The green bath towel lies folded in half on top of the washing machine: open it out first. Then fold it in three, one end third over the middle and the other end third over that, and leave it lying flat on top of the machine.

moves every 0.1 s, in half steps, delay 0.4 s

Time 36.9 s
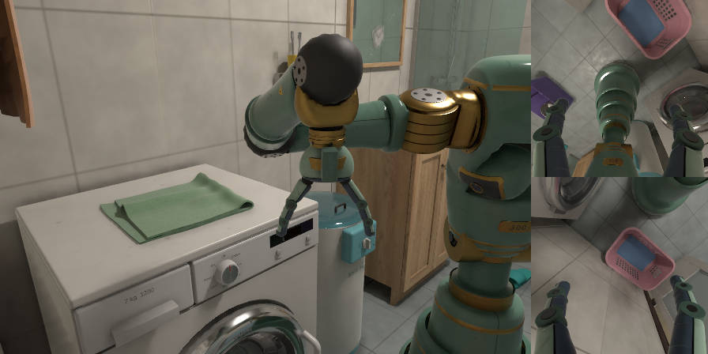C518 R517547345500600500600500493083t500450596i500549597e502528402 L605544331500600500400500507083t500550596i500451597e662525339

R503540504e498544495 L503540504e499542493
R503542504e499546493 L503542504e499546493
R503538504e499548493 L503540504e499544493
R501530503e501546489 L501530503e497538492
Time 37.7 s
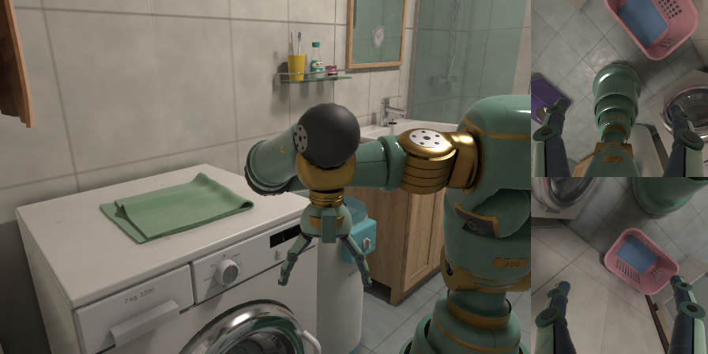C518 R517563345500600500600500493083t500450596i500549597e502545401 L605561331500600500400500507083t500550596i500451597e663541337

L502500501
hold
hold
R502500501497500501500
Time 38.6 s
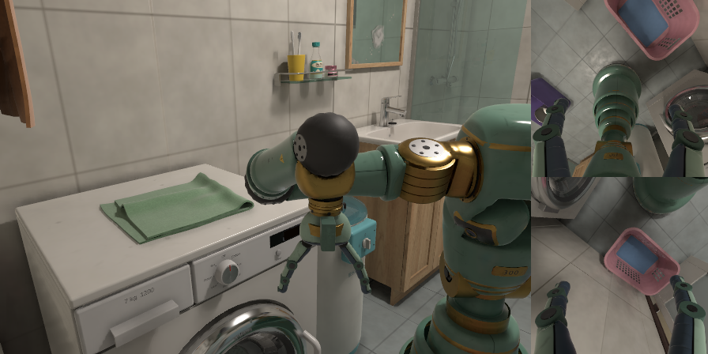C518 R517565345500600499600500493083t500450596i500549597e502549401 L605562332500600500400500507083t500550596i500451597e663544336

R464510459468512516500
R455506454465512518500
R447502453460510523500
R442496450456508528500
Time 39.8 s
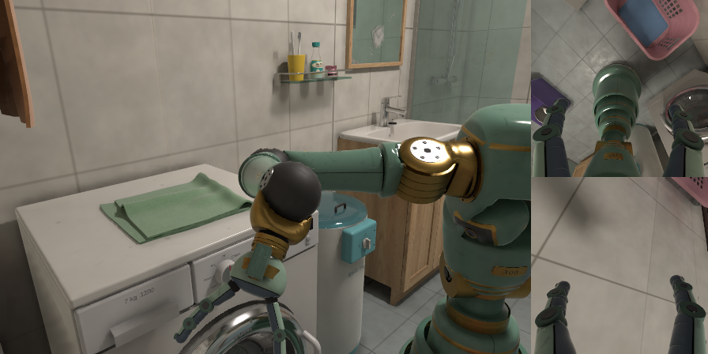C518 R487563318458561433591531472083t500450596i500549597e501546410 L605562332500600500400500507083t500550596i500451597e663544336

R502476510487450565500
R480470533495462566500
R458470551504472566500
R447482563514480562500
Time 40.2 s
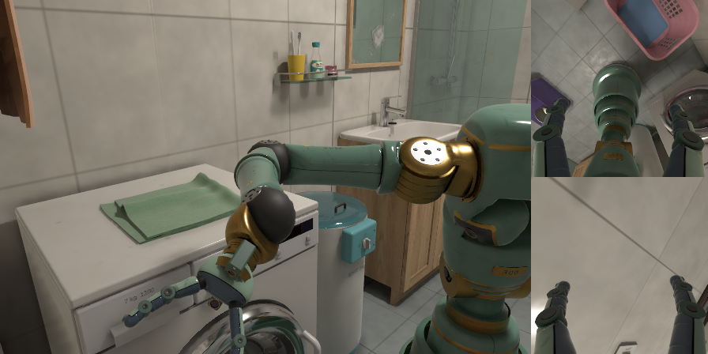C518 R482556312462524410578561484083t500450596i500549597e502544415 L605562332500600500400500507083t500550596i500451597e663544336

R445500573528484558500e510480538
R441516585541488553500e513484537
R429534601556496549500e513484537
R422542616563504544500e514482536
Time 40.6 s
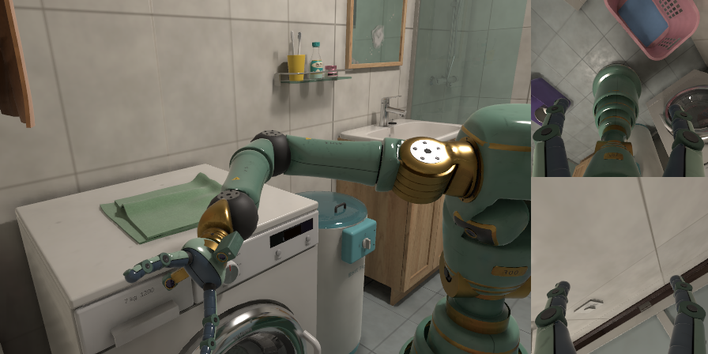C518 R476550319481510402543591501083t500450596i500549597e503540423 L605562332500600500400500507083t500550596i500451597e663544336

R419542632567512537500e517482535
R418542647570520529500e518484531
R418532660571528523500e517486530
R424522672569534518500e517486528
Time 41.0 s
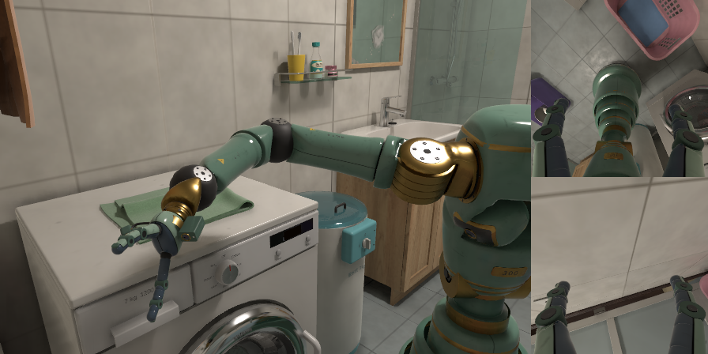C518 R462556339479535409506594534083t500450596i500549597e507536432 L605562332500600500400500507083t500550596i500451597e663544336

R434510679566540516500e517488526
R446498681560544513500e517490524
R458484675554546513500e517490524
R471474666549544513500e515492520
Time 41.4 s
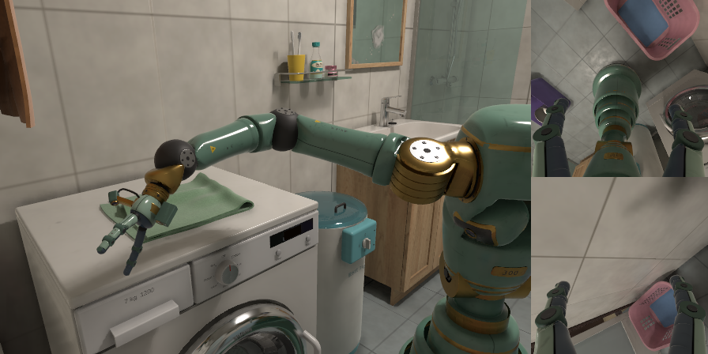C518 R444565372456568441499565576083t500450596i500549597e511533440 L605562332500600500400500507083t500550596i500451597e663544336

R484470654543544512500e515494519
R493468639537542511500e513496515
R502468621531536508500e511496514
R508470599527532509500e510496511
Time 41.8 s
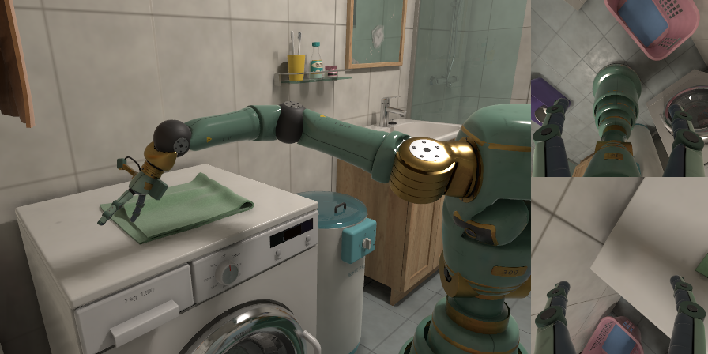C518 R432564410438578491523529593083t500450596i500549597e515531445 L605562332500600500400500507083t500550596i500451597e663544336

R510474580521526508500e507496508
R509478560515520505500e505498504
R508484539510512503500e501500503
R504492520504506502500
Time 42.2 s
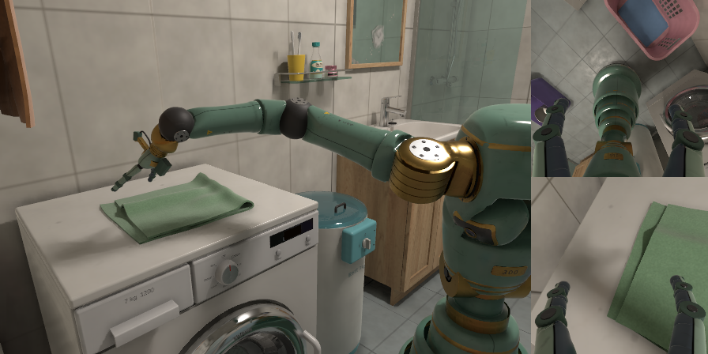C518 R431558439436571530548507587083t500450596i500549597e518530449 L605562332500600500400500507083t500550596i500451597e663544336

R504498506502502501500
hold
hold
hold
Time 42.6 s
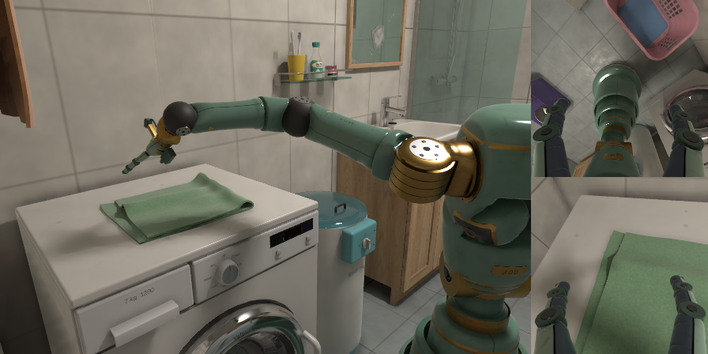C518 R432554451438565545559500581083t500450596i500549597e519530450 L605562332500600500400500507083t500550596i500451597e663544336

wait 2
R503496504
hold
R504496502
R504498502
hold
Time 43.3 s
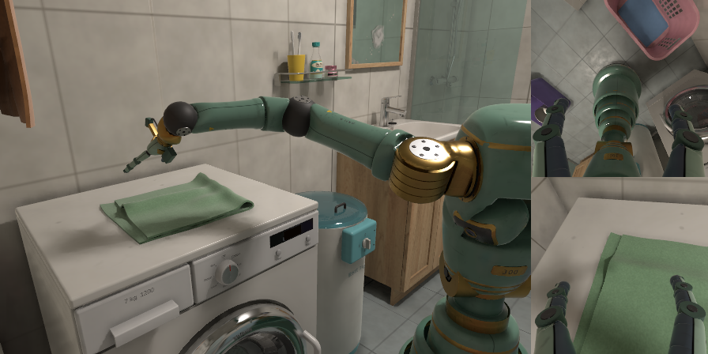C518 R432554451438564546559500580083t500450596i500549597e519530450 L605562332500600500400500507083t500550596i500451597e663544336

Rt500501500i500499500
R501506503498502499500
R498514504t500502500i500499500
R495526506499504497500t500505502i500492503
R494538508497506496500t500502500i500497500
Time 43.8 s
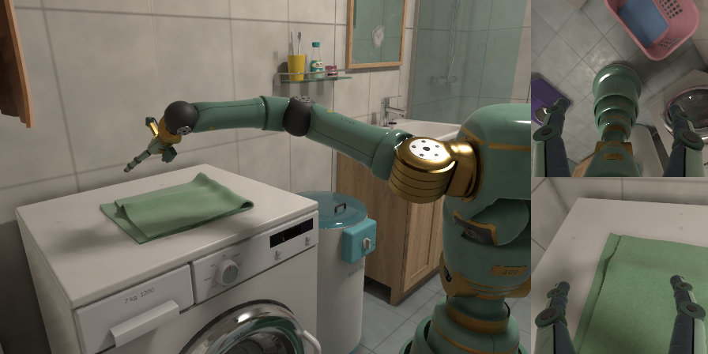C518 R432554451438564546559500580083t500451596i500549597e519529451 L605562332500600500400500507083t500550596i500451597e663544336

R492546512497506496500t500505501i500492502
R491552514497506496500t500500499i500501498
R490554515495508496500t500503501i500496501
R490554515495508497500t500512501i500482501
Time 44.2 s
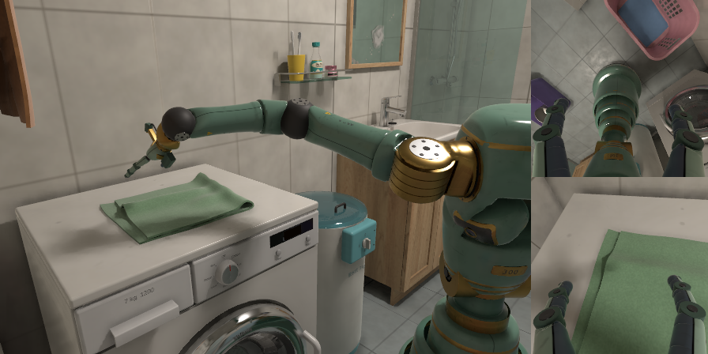C518 R431558452441566547561500579081t500454597i500545598e518531450 L605562332500600500400500507083t500550596i500451597e663544336

R494548513496508498500t500502500i500500499
R495540511497506496500t500508500i500488500
R496530509497504496500t500495498i500508497
R497522505i500506498
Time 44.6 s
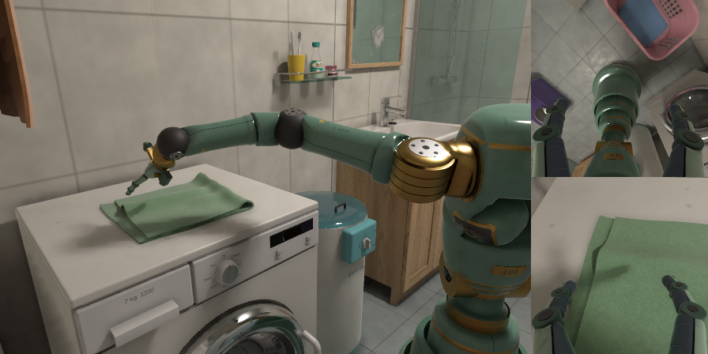C518 R429571455445569548566500575069t500459598i500539599e514537447 L605562332500600500400500507083t500550596i500451597e663544336

R501512503498502499500
hold
hold
hold
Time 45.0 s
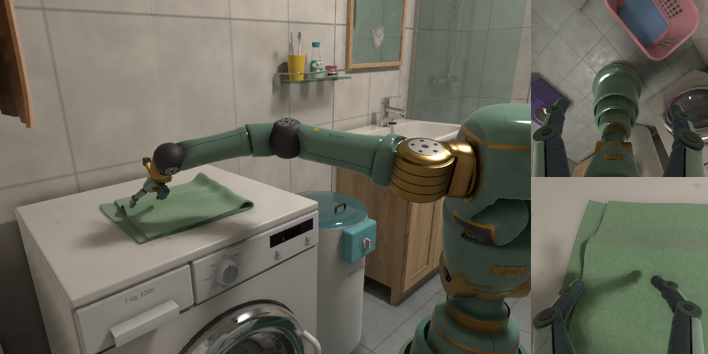C518 R427578456448571548568500573062t500462597i500534598e512540445 L605562332500600500400500507083t500550596i500451597e663544336

R501498503
R501504503
R504508502
R504510502
R504510502
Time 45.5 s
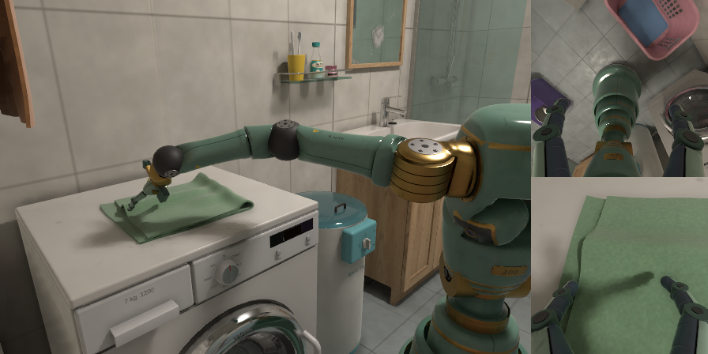C518 R427579457449571548569500572072t500458596i500541597e511541444 L605562332500600500400500507083t500550596i500451597e663544336

R502510501
R502508501e498512499
R501506503
R501506503
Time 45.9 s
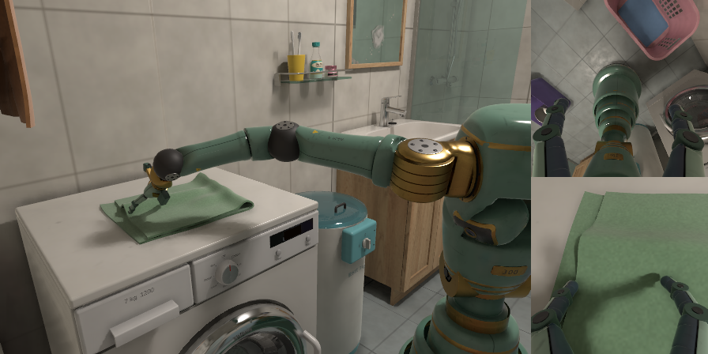C518 R427582457449571548569500572072t500458596i500541597e511542444 L605562332500600500400500507083t500550596i500451597e663544336

R502504501
R502504501
R502504501
R502504501
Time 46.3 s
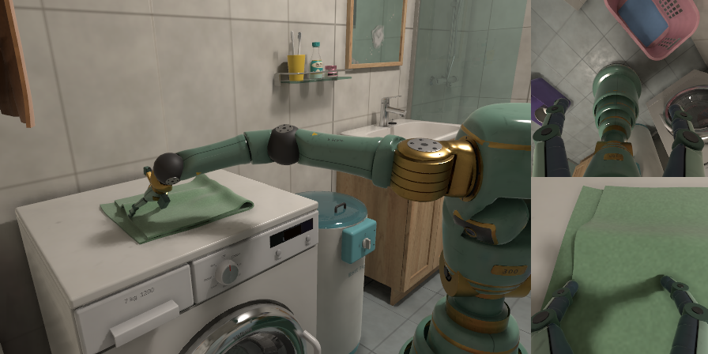C518 R427584457449571548569500572072t500458596i500541597e511544444 L605562332500600500400500507083t500550596i500451597e663544336

R502504501
R502498501
hold
hold
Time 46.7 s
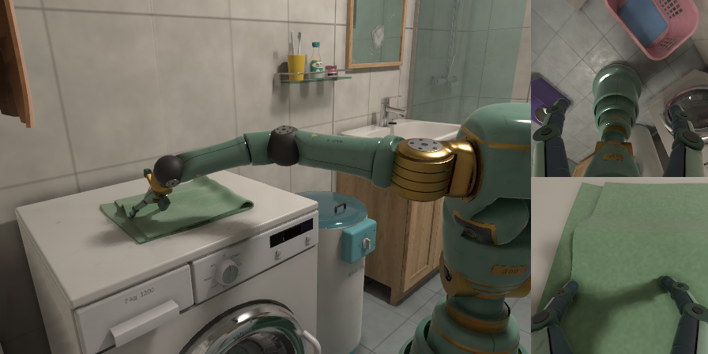C518 R427585457449571548569500573072t500458596i500541597e511544444 L605562332500600500400500507083t500550596i500451597e663544336

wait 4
Ri500500501
R504500502
hold
Rt500501500
R502500501t500509501i500489501
Rt500517501i500477500
Rt500523500i500467497
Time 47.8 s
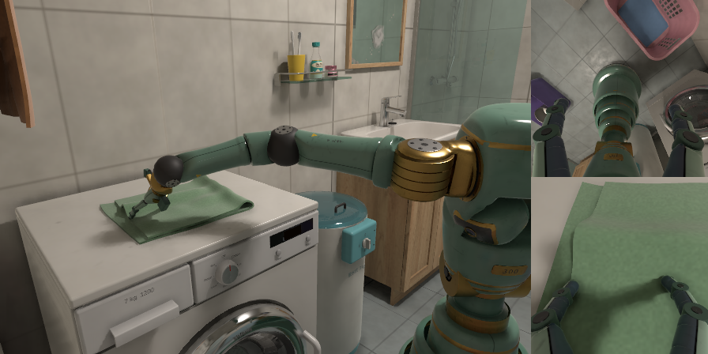C518 R427585456449571548569500573072t500458596i500541597e511544444 L605562332500600500400500507083t500550596i500451597e663544336

Rt500522498i500467494
R501502503t500517497i500478494
Rt500510496i500489495
R504500502t500501499i500503500
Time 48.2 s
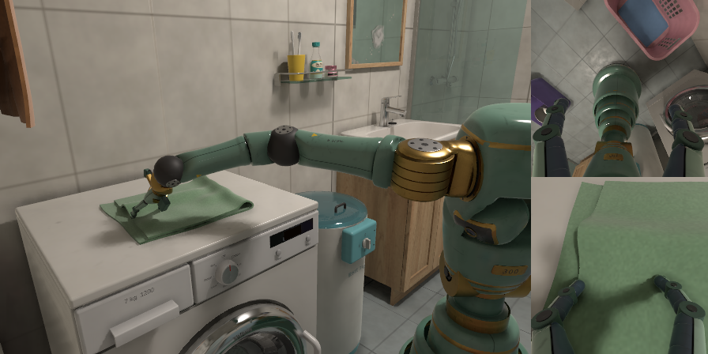C518 R427585456449571548569500573054t500467597i500532598e511544444 L605562332500600500400500507083t500550596i500451597e663544336

Rt500489502i500518504
Rt500481502i500526504
Rt500480501i500526502
Rt500482500i500524500
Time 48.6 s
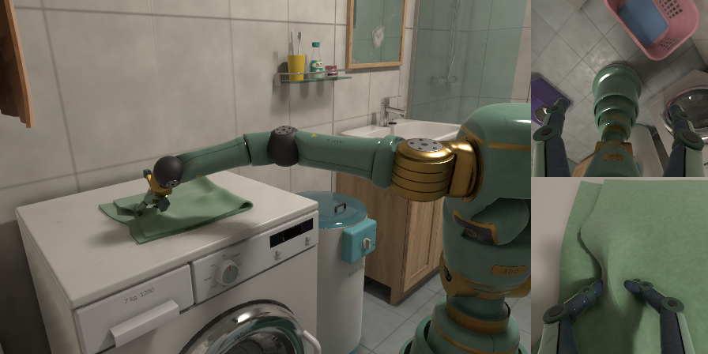C518 R427585456449571548569500573012t500484595i500507593e511544444 L605562332500600500400500507083t500550596i500451597e663544336

Rt500487499i500520498
Rt500490499i500516498
Rt500493498i500513497
Ri500509498
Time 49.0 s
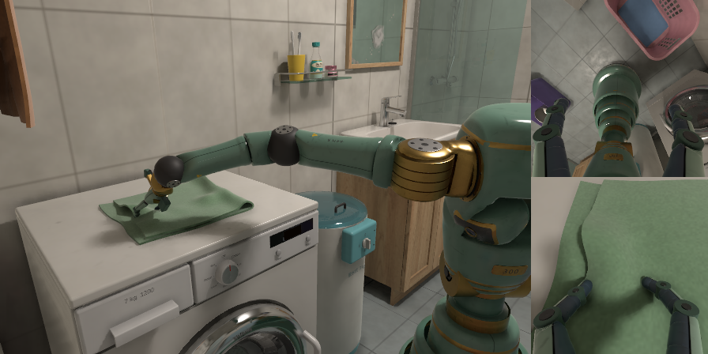C518 R427585456449571548569500572052t500467597i500530597e511544444 L605562332500600500400500507083t500550596i500451597e663544336

Rt500503500i500498500
Rt500515501i500484502
Rt500527499i500466499
R501500503t500535493i500453489
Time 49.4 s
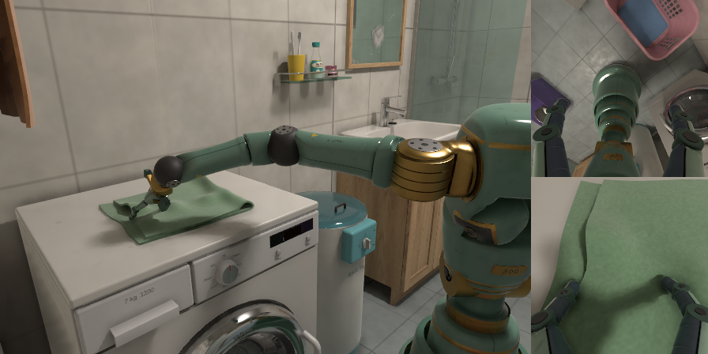C518 R427585456449571548569500573072t500459595i500542595e511544444 L605562332500600500400500507083t500550596i500451597e663544336

Rt500528491i500457484
Rt500515494i500476489
R504500502t500512498i500489496
Rt500508500i500495499
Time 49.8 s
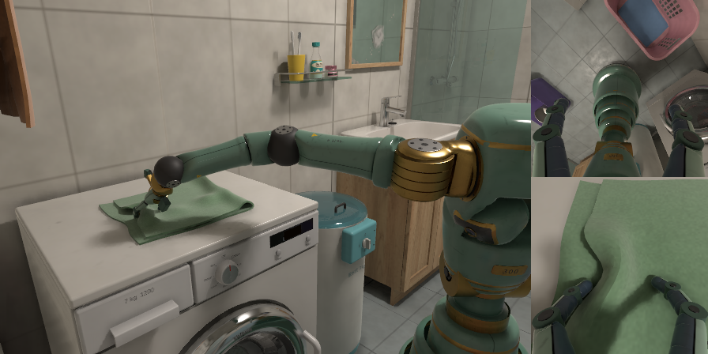C518 R427585457449571549569500572026t500482595i500519596e511544444 L605562332500600500400500507083t500550596i500451597e663544336

Rt500504501i500498501
R502500501t500503500i500498500
R501502503t500501501i500499501
Rt500501501i500501501
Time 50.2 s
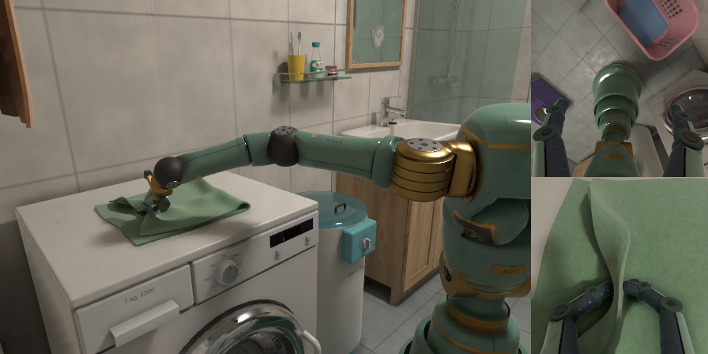C518 R427585456449571548569500573004t500493593i500507593e511544444 L605562332500600500400500507083t500550596i500451597e663544336

Rt500500501i500502501
hold
Ri500503502
Rt500495501i500507503
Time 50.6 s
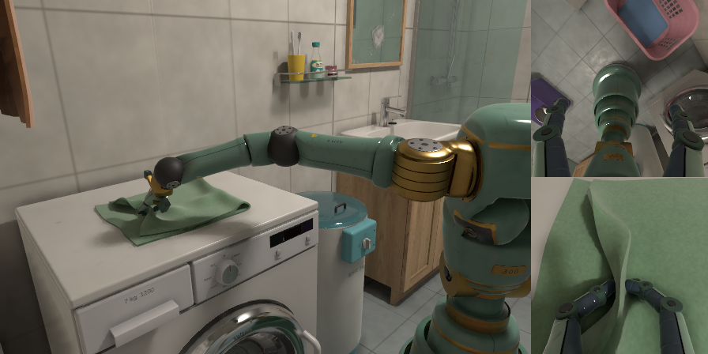C518 R427586456449571548569500573005t500492595i500508594e511544444 L605562332500600500400500507083t500550596i500451597e663544336

Rt500485501i500516503
Rt500479501i500522503
Rt500481500i500524502
Rt500484499i500525501
Rt500488499i500525500
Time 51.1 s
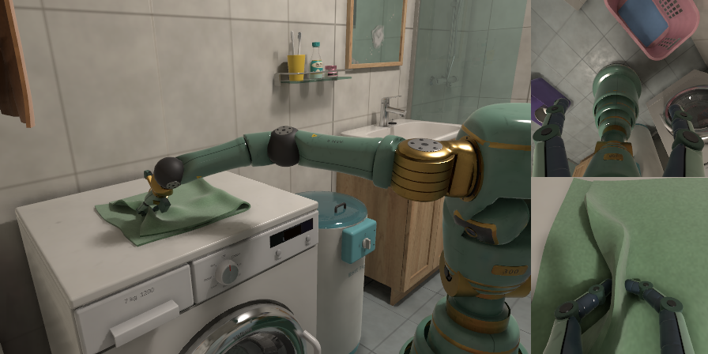C518 R427586456449571548569500573008t500489596i500508594e511544444 L605562332500600500400500507083t500550596i500451597e663544336

R503500504t500492499i500523499
Rt500499500i500521499
Rt500504500i500517498
Ri500505500
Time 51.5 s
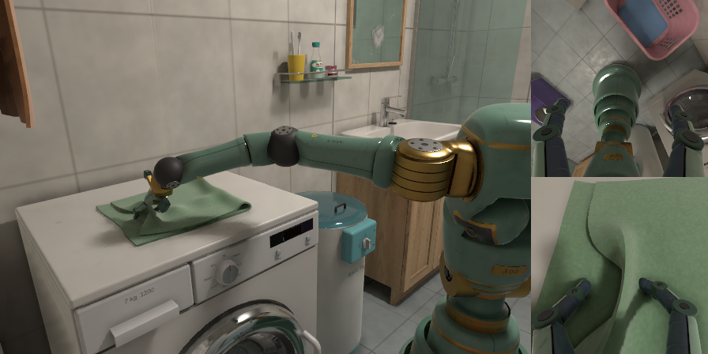C518 R427585456449571548569500573048t500466596i500525596e511544444 L605562332500600500400500507083t500550596i500451597e663544336

Rt500513500i500482500
Rt500522497i500463495
Rt500531491i500451483
Rt500525490i500458480
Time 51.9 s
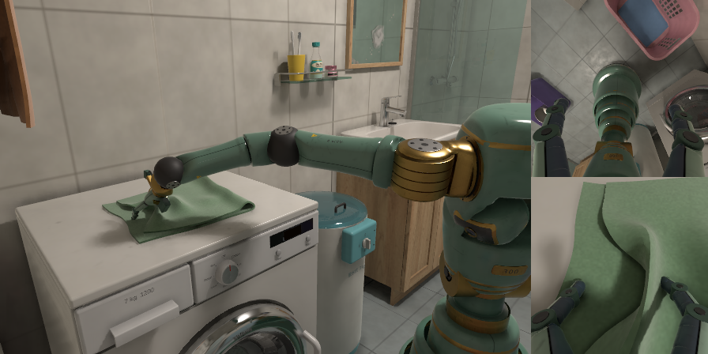C518 R427585456449571549569500573062t500467596i500540595e511544444 L605562332500600500400500507083t500550596i500451597e663544336

Rt500488503i500513504
Rt500478505i500527507
Rt500475504i500531505
Rt500489501i500529502
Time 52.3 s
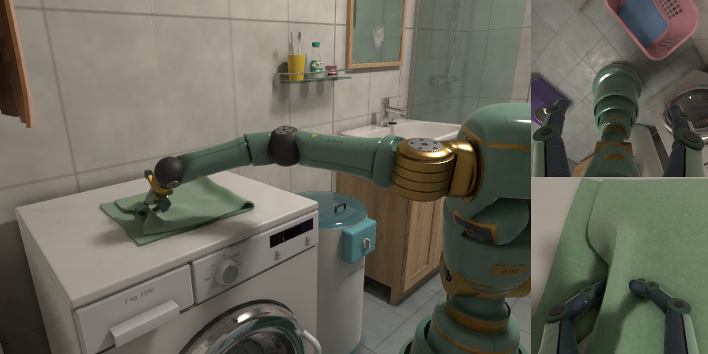C518 R427586457449571549569500572004t500491592i500505590e511544444 L605562332500600500400500507083t500550596i500451597e663544336

Rt500499500i500524499
Rt500504500i500519499
hold
Ri500510499
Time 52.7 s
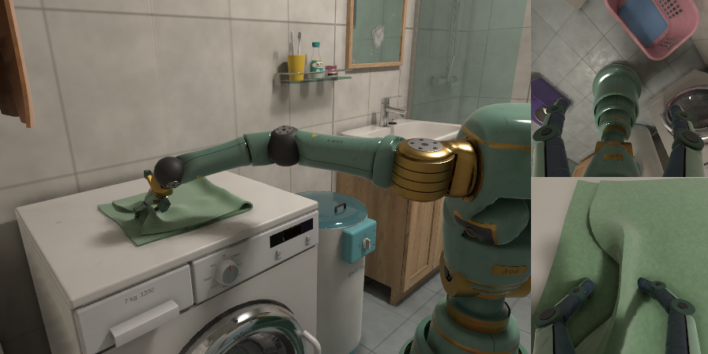C518 R427585456449571548569500573042t500469597i500522596e511544444 L605562331500600500400500507083t500550596i500451597e663544336

Ri500506499
Ri500503500
R503500504496500503500i500501500
R503498504492500507500i500498501
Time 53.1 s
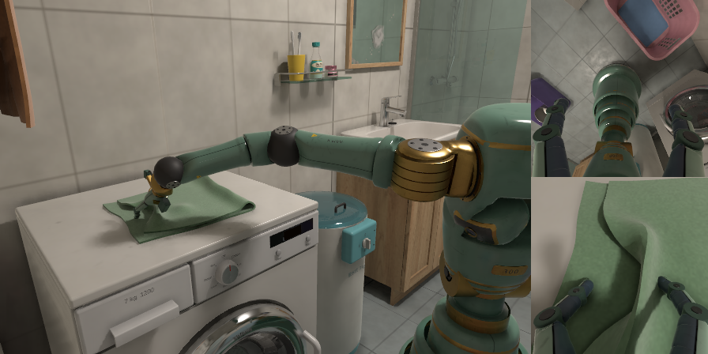C518 R427585456449571549569500573054t500472597i500537596e511544444 L605562332500600500400500507083t500550596i500451597e663544336

R503496504489500510500i500497501
R503494504488500512500i500495501
R505494504489500510500t500502500i500490501
R505496504t500499500i500496500
R505500504t500501500i500495500
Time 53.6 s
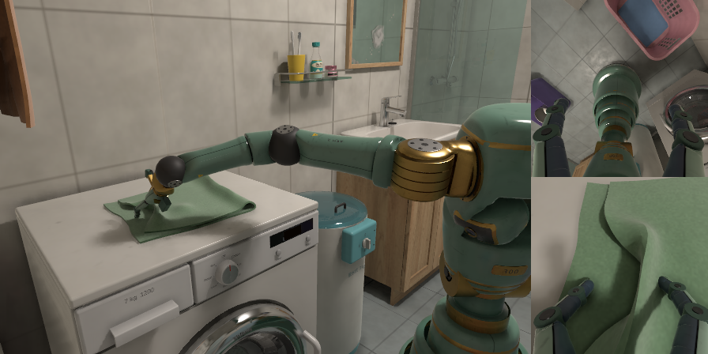C518 R427585457446571546569505573053t500472597i500536596e512544446 L605562332500600500400500507083t500550596i500451597e663544336

R506500505499500502500i500495500
R506498505i500495500
R506498505t500504500i500495500
R505498507t500505500i500495500
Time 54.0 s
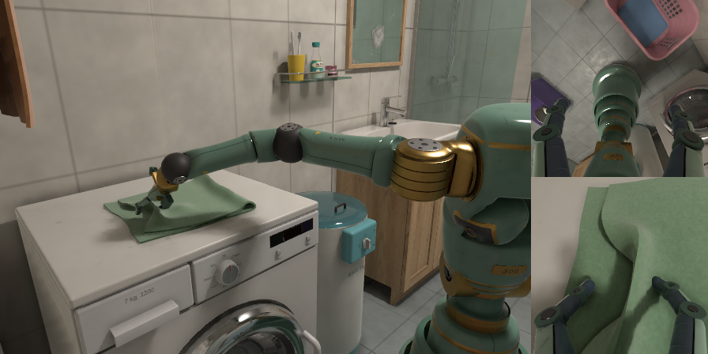C518 R428584457443571542568512572048t500472597i500531597e514544448 L605562332500600500400500507083t500550596i500451597e663544336

R507498508i500495500
R505498507t500505500i500495500
R505500504t500503500i500495500
Rt500506499i500492499
